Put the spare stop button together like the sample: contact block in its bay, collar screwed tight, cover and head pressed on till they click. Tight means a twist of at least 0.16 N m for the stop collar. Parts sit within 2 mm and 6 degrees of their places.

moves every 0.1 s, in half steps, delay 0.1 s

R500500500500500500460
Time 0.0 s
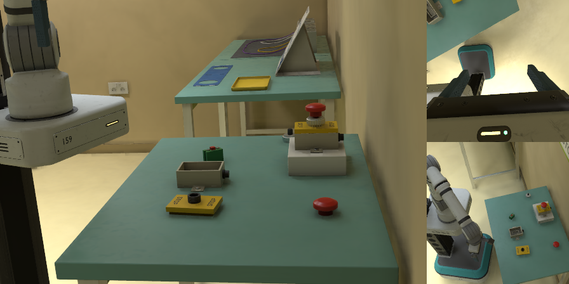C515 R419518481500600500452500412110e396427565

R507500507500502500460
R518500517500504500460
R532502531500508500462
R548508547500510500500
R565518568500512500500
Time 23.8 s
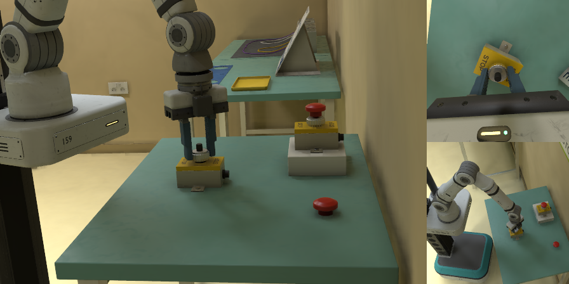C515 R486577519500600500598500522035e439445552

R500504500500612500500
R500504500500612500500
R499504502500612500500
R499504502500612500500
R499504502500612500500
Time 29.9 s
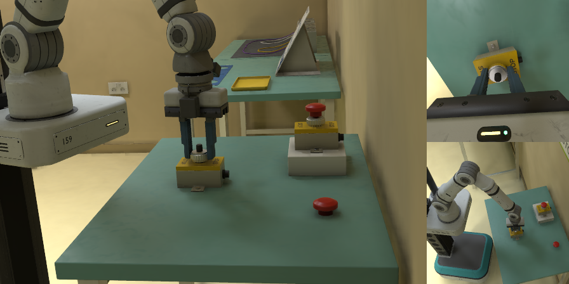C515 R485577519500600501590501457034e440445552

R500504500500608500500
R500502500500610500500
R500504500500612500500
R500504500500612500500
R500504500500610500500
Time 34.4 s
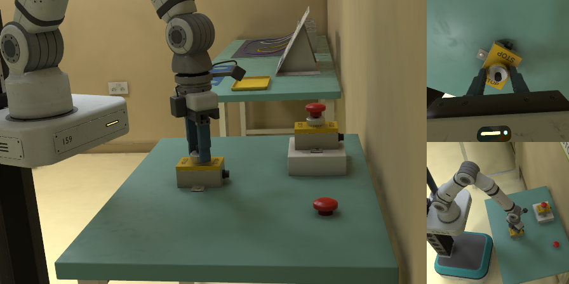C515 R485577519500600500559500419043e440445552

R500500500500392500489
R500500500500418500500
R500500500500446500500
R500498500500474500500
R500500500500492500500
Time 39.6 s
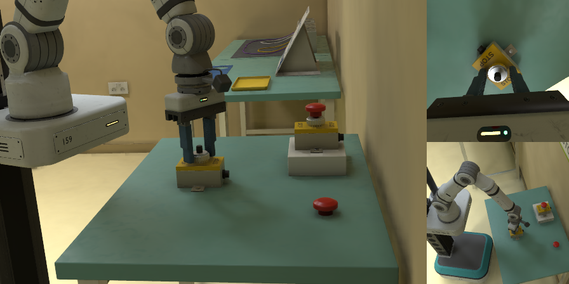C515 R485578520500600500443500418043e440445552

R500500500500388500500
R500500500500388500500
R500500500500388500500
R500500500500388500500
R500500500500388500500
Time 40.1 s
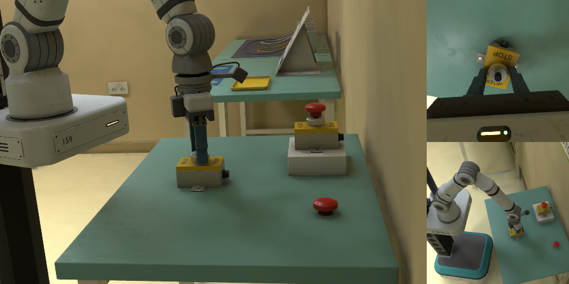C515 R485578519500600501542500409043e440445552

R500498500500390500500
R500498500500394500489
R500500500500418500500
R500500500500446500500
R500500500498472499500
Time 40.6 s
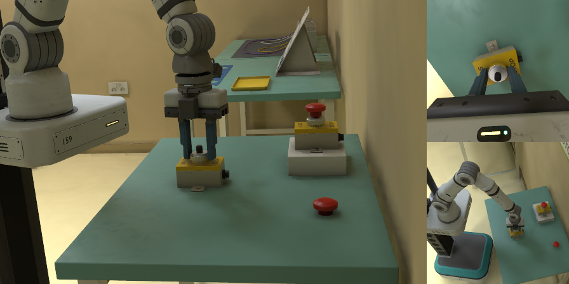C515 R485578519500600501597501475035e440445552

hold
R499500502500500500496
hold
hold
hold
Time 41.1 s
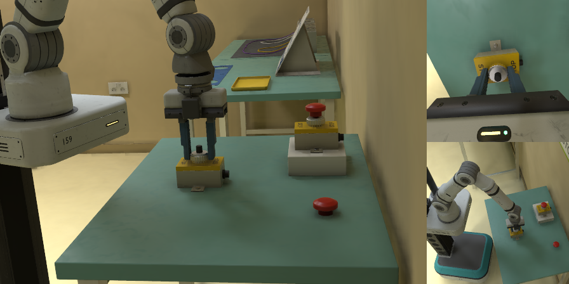C515 R485578519500600500599500483035e440445552

R500502500500526500490
R500504500500558500500
R500504500500584500500
R500504500500602500500
R500504500500612500500
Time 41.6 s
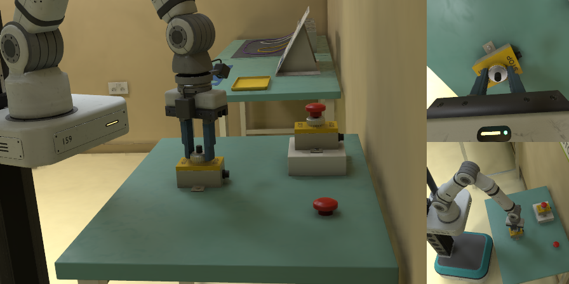C515 R485578519500600500574500432035e440445552

R500504500500614500500
R500504500500612500500
R500504500500612500500
R501504498500614500500
R501504498500614500500
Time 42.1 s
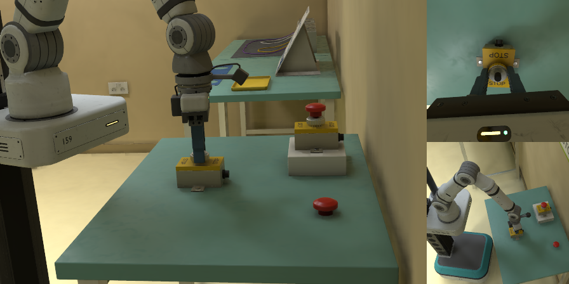C515 R485578519500600500479500402035e440445552

R500504500500614500500
R502504501500614500500
R502504501500612500500
R500504500500612500500
R500504500500614500500
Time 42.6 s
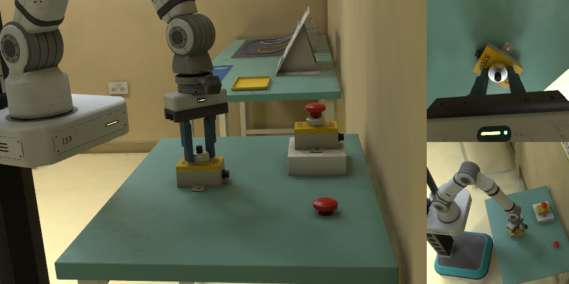C515 R486578520500600500405500469035e440445552

R500504500500610500500
R500504500500596500500
R500504500500578500500
R500504500500560500500
R500504500500548500500
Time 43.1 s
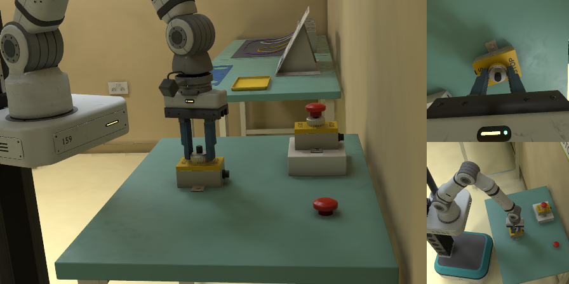C515 R486578519500600500412500547035e440445552

R500504500500540500500
R500504500500536500500
R500504500500534500500
R500504500500532500500
R498504499500532500500
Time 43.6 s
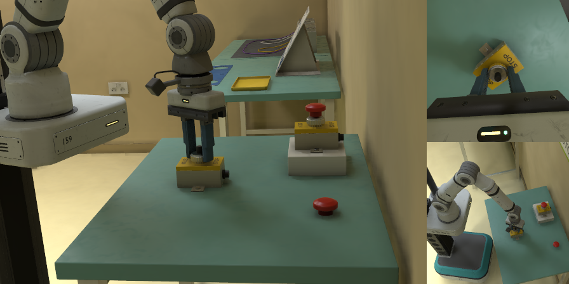C515 R486578519500600500432500573035e440445552

R498504499500534500500
R500504500500534500500
R500504500500534500500
R500504500500534500500
R500504500500532500500
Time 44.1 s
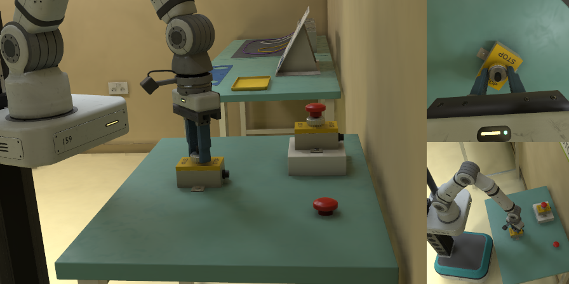C515 R486578519500600500457500590035e440445551

R500504500500526500500
R500504500500518500500
R500500500500492500500
hold
hold
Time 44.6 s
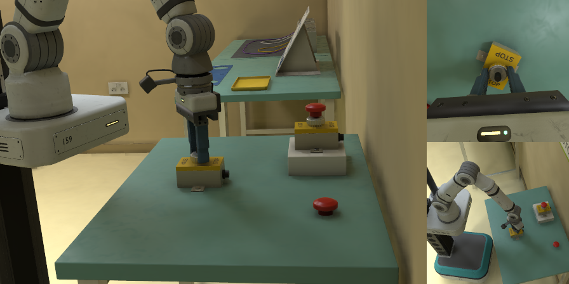C515 R486578519500600500463500593035e440445552

hold
hold
R500500500500498500515
R500500500500498500509
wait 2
R500504500
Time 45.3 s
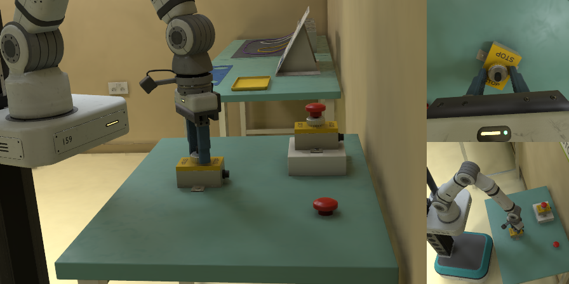C515 R486578519500600500462500592044e440445552

R500512500
R500514500
hold
hold
R498492499
R501476498500500500520
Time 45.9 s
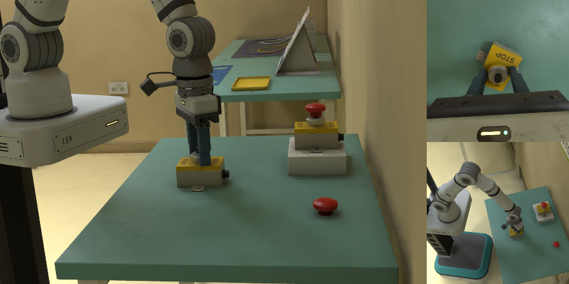C515 R486579519500600500462500592044e440446551

R511452491
R523440480500498500500
R558452450500494500500
R587474424500492500500
R601492411500492500500
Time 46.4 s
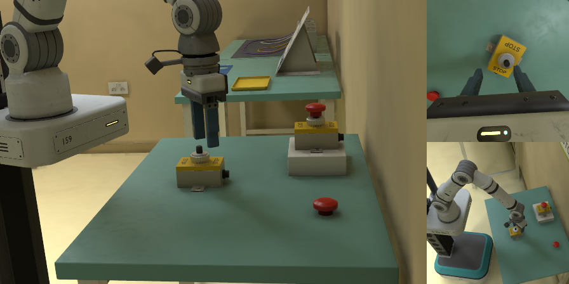C515 R495567511500600500459500591064e441447550

R601500411500492500500
R602506412500492500500
R607514413500492500500
R603524415498492499500
R593532423498492499500
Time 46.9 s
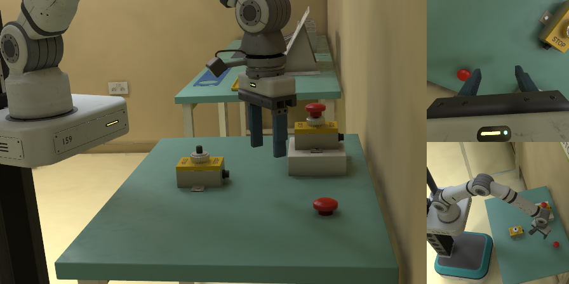C515 R523569488499600500452499588064e458471536

R573538438498492499500
R555540455499492497500
R533532472499494497500
R518522483
R507512493498498499500
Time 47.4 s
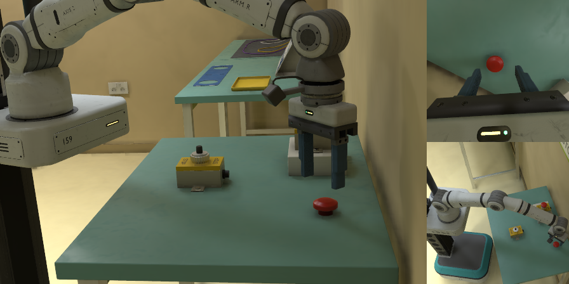C515 R538578475500600500447499585064e467495528

hold
hold
hold
R500510500
R497520501
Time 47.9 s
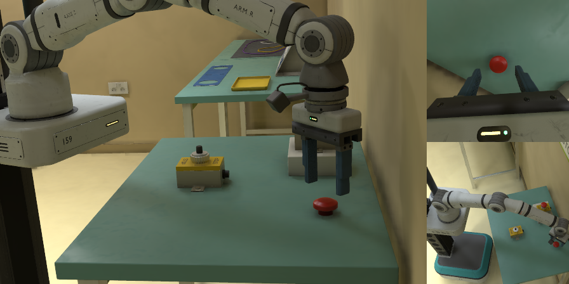C515 R539579474500600500446500584064e467496528

R496532502
R497536501500502500460
R500530500500502500460
R500518500500500500460
R499508502500500500460
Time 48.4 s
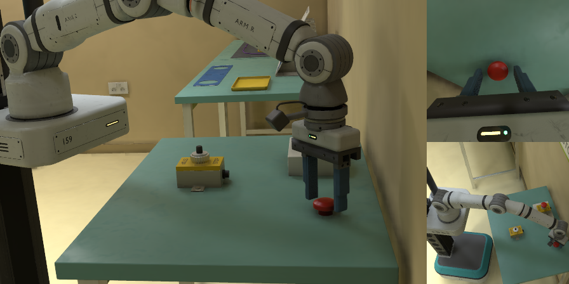C515 R539587474500600500447500585049e468499528

R500502500500500500460
R500500500500500500490
R500500500500500500490
R498500499500500500490
hold
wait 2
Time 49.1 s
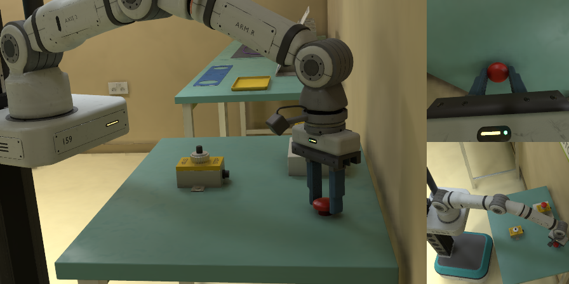C515 R538588474500600500447500585038e468499528

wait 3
R498484503
R496466507
R482446517
R467434528
R442428550
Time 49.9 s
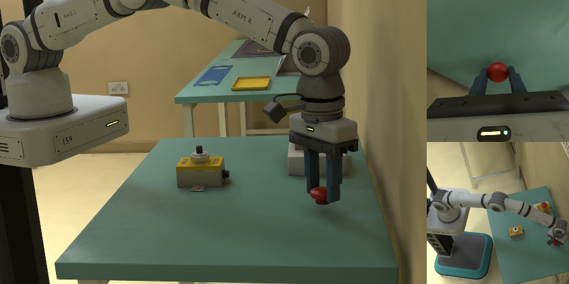C515 R536580477500600500447500585038e464487530

R420430572
R406444582
R401460586
R401476586
R401484586
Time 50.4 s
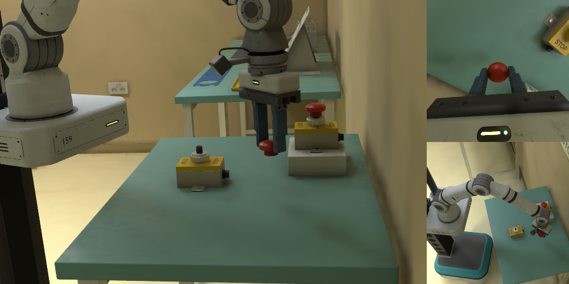C515 R513565496501600499447501585038e448454544

R403492587
R411500582
R425508568
R439514551
R462518528
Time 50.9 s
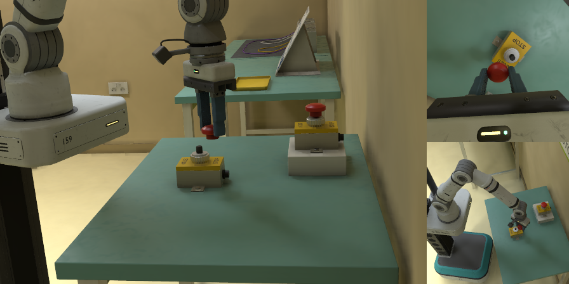C515 R490565517500600499447501585038e435441555

R482518512
R493512503
hold
hold
hold
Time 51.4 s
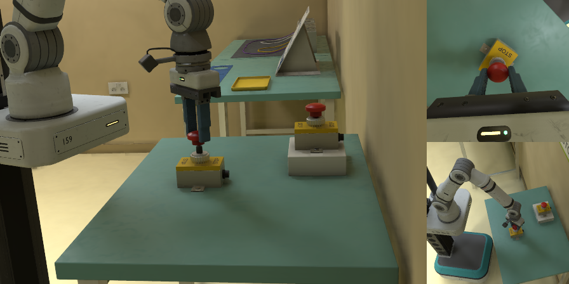C515 R486568519500600500447500585038e434441555

hold
R503504499
R503508499
R502510501
R500508500
R498508499
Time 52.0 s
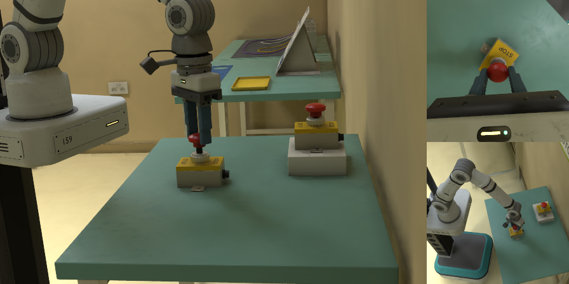C515 R486569519500600500447500585038e436441555

R500510500
R500512500
R500514500
R500516500
R500518500
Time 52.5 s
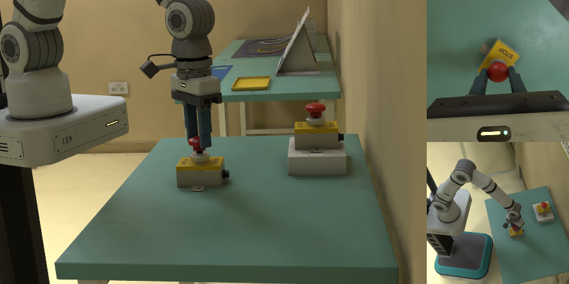C515 R486571519500600500447500585038e437442554

R500518500
R500500500
hold
hold
hold
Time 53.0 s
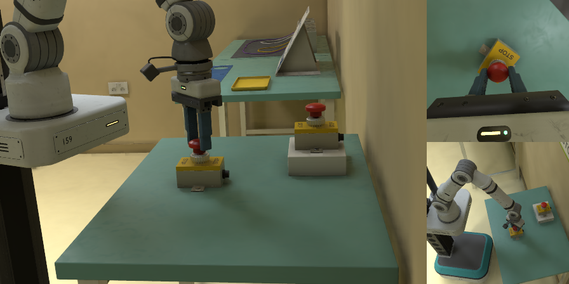C515 R486572519500600500447500585038e437442554

hold
hold
R500498500
R500496500
hold
hold
hold
R500500500
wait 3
R500500500500500500516
hold
hold
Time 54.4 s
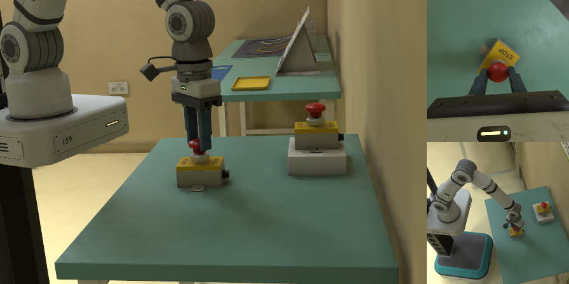C515 R486572519500600500447500585041e437442554

hold
hold
hold
R500492500
R498478499
R496458499
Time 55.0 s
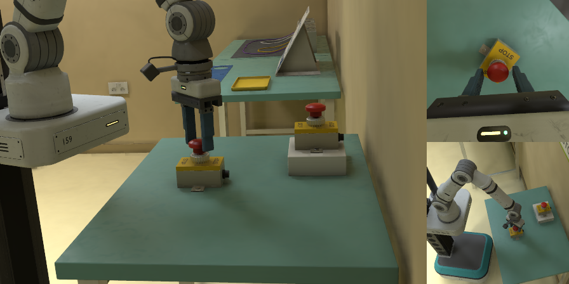C515 R486571519500600500447500585054e436442555

R491438503
R483428510
R470432523
R463446530
R465462527
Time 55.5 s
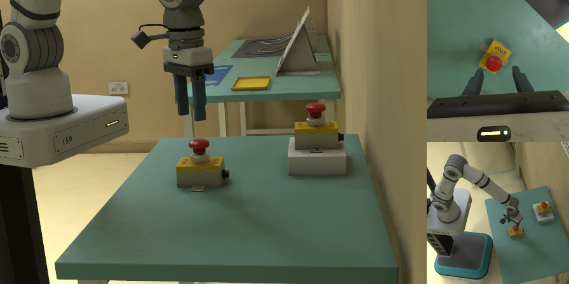C515 R481554523500600500447500585054e423433563

R474478517
R488492507
hold
hold
hold
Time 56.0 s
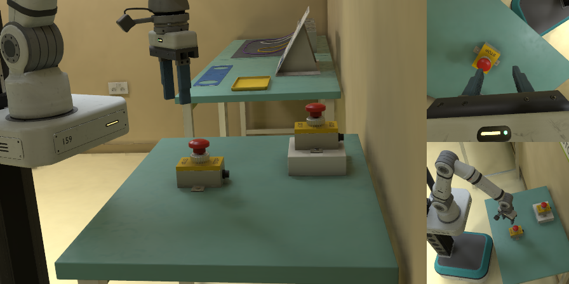C515 R477551526500600500447500585054e419431566

hold
hold
hold
hold
hold
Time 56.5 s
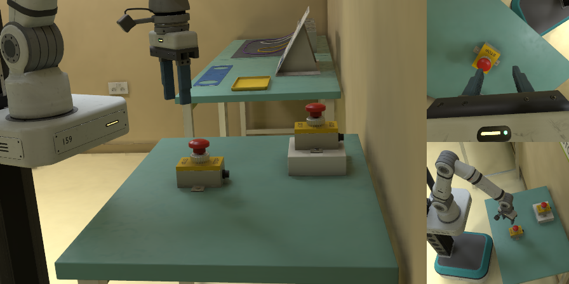C515 R477551526500600500447500585054e419431566

hold
hold
hold
hold
hold
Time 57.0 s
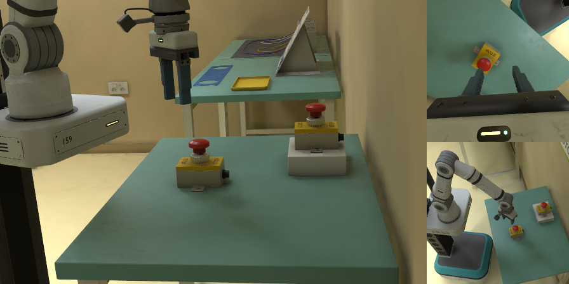C515 R477551526500600500447500585054e419431566

done
